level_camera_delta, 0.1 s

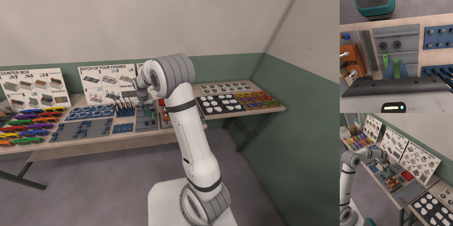R -162 545 556, 1 100 -1, -99 0 -15, 14. Base. Camera 616, 0 70 71, 100 0 0

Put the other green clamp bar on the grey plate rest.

R493536500500500501496
